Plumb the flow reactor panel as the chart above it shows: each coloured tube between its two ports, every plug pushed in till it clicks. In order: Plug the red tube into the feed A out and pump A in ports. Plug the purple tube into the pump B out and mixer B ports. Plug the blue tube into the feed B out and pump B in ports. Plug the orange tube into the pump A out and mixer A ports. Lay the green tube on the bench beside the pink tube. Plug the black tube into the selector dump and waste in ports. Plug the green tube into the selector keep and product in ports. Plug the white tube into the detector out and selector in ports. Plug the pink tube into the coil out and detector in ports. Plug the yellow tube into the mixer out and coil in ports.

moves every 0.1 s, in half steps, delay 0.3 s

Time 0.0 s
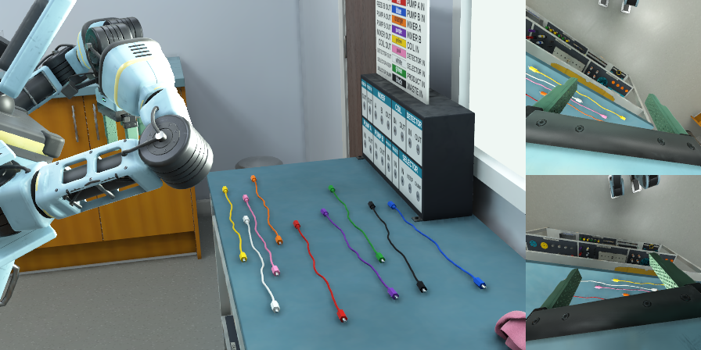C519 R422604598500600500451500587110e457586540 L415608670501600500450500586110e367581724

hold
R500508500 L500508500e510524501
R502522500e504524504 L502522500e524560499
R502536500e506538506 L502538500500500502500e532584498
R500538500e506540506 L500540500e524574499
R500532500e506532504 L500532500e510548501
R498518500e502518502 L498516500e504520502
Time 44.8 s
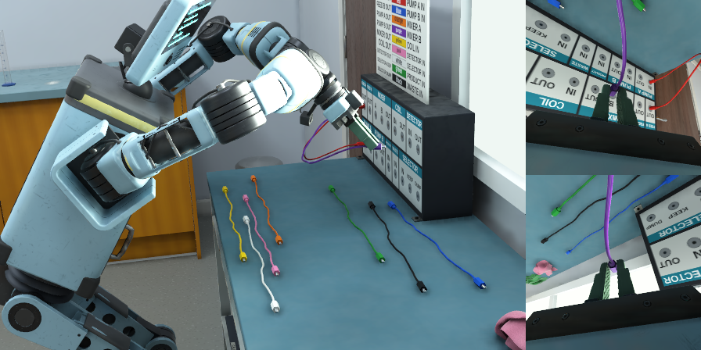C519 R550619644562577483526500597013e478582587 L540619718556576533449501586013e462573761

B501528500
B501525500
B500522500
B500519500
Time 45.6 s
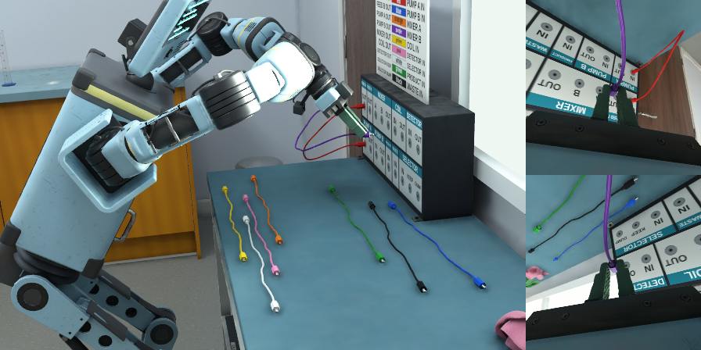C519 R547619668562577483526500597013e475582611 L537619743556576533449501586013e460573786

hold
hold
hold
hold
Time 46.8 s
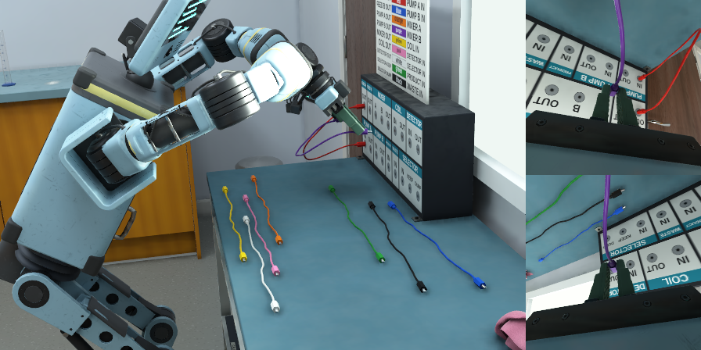C519 R547620677564577491513500599013e475583615 L542630743559576526460500592013e463580789

R501502524500482500500 L527554481498520500500
R501502514500488500500 L517534489500512500500
R500502506 L506516494500506500500
hold
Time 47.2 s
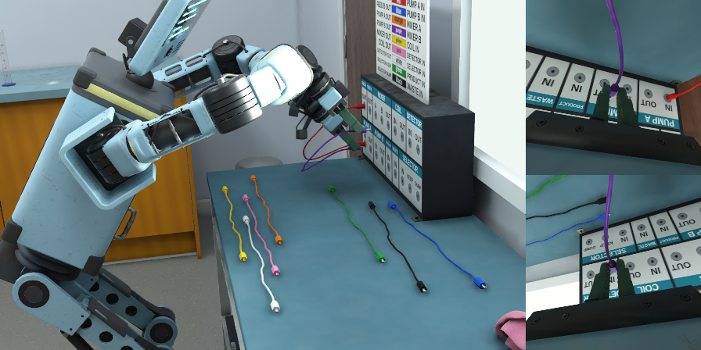C519 R547621685564577505492500600013e476585615 L551649737563577513481500598013e468592788

hold
L516510505
L534520508500498498500
L538520506
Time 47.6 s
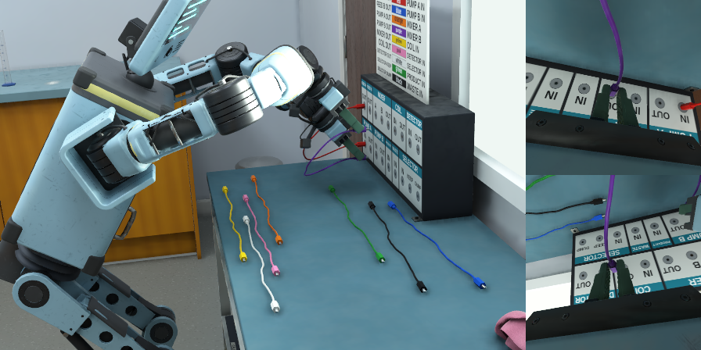C519 R547621686564577509486500599013e477586615 L553653735564577509486500599013e470595788

L536510506
L528504503
L522500503
L516500503
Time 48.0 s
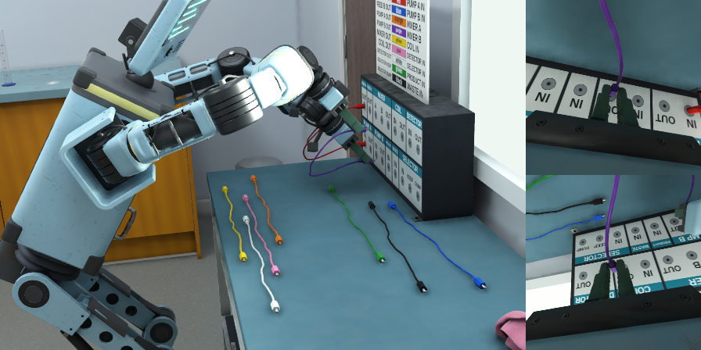C519 R547621686564577509486500599013e477586615 L559656737564576509486500599013e471599785

L516500503
L520500503
L524500503
L522500503500500496500
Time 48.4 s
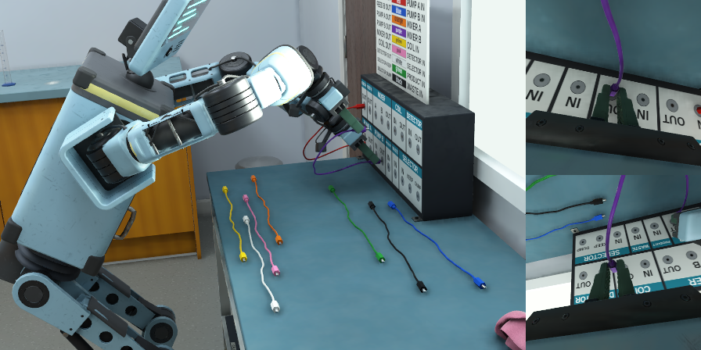C519 R547621686564576509486500599013e477586615 L564657737564577509486500599013e472602782

hold
R504502500
hold
L516498503
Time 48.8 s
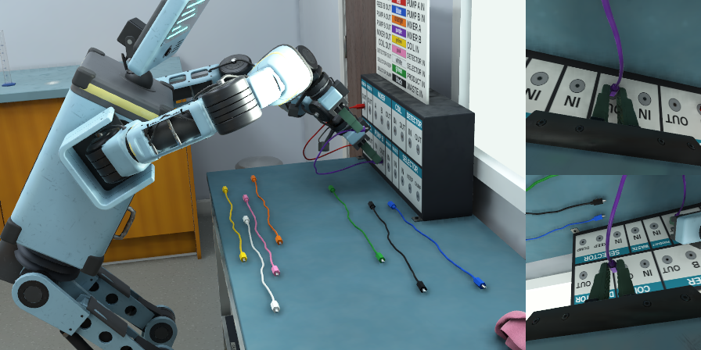C519 R546621687564576509486500599013e477586615 L565657738563577510485500599013e472603780

L508500502
L500500500
L498500500
hold
hold
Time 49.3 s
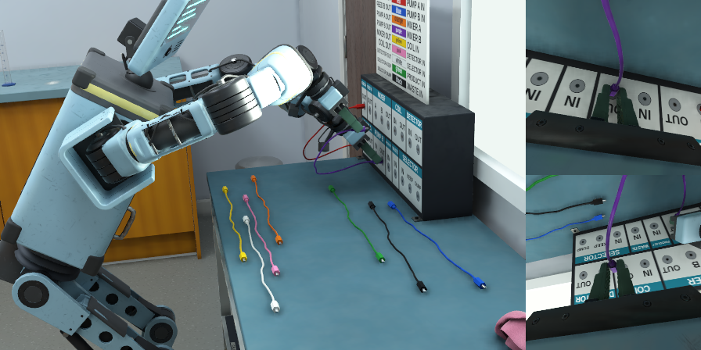C519 R547621686564576509486500599013e477586615 L565657738563577510485500599013e472603781

hold
hold
L498498498
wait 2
L496498498500500500514
L496498498500500500511
hold
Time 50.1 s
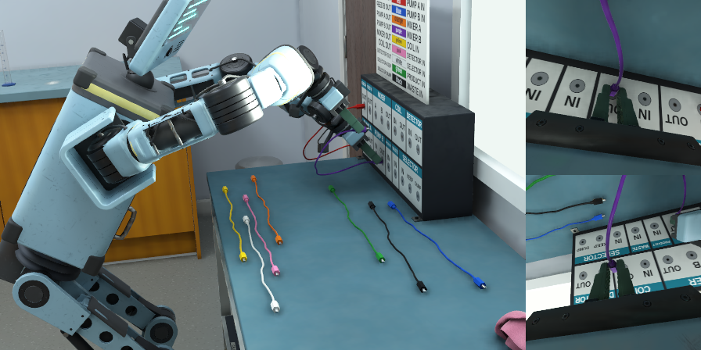C519 R547621687564577509486500599013e477586615 L565657738565576509485500599013e472602782

hold
hold
hold
hold
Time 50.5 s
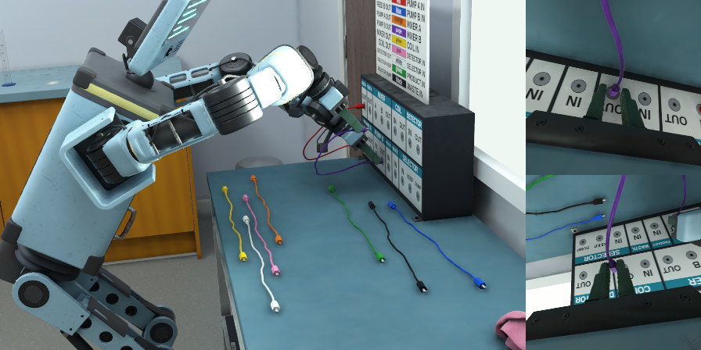C519 R547621686564576509486500599013e477586615 L565657737565576509485500599024e472602782

hold
L502500500
hold
hold
L500500500
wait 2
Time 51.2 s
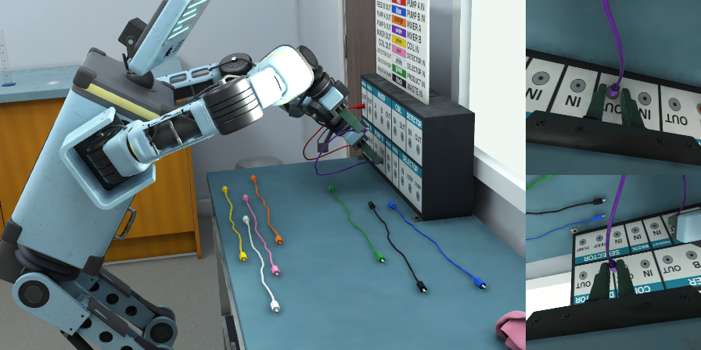C519 R547621686564577509486500599013e477586615 L565657737565576509485500599024e472602782

R502500508 L494492500
R503502520 L484482501
R504504538 L473462513500498500500e487458523
R505504552 L462448528500496502500e480448539
R507504564 L458438546500494502500
R508506573 L457434560500494502500
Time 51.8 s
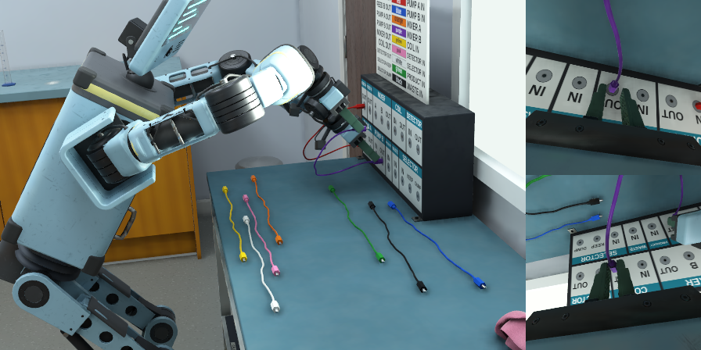C519 R548622690564577509486500599013e478586617 L562654738565576510485500599024e472600783

R508508575502500500500 L456432566500494502500
R508506573e513496567 L456430566500494502500
R508504573 L456432566500494500500
R508504573 L454438568500494500500
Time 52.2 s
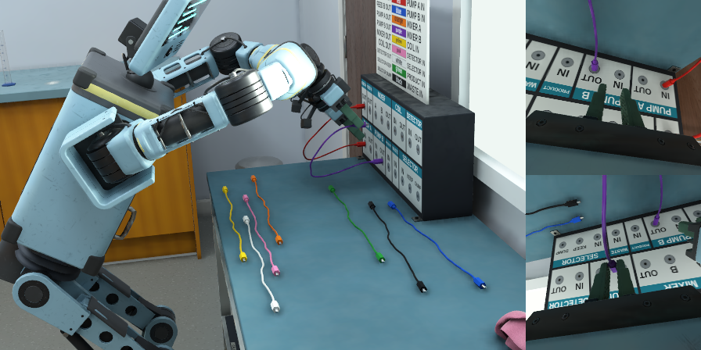C519 R549623704564577508487500599013e482585629 L553640748564576512481500598024e466589794

R508508573 L452448574500492502500
R508508573 L450458575500492502500e454496568
R507506562 L448470575500494502500e458518574
R503504550 L452478574500494502500e460526570
